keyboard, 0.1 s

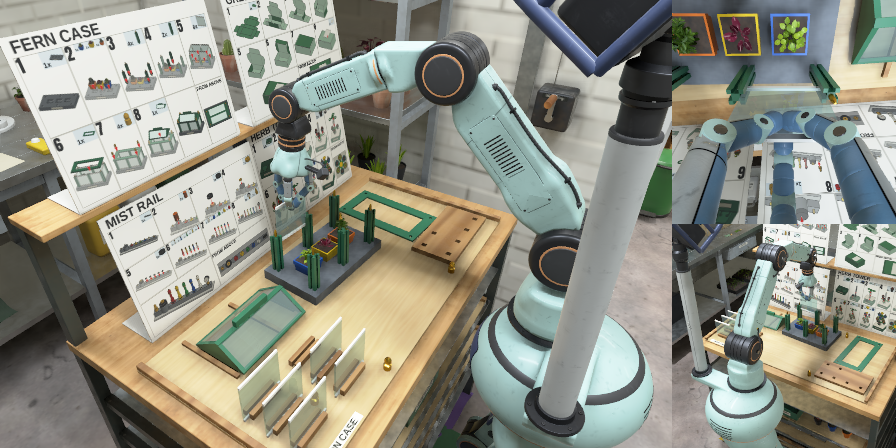R -105 613 970, -6 100 1, -92 -5 -39, 1, tips 0 -9 145, 6 2 145, -10 5 146. Base. Camera 810, 0 57 82, 100 0 0

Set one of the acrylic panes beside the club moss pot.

> f8 x1
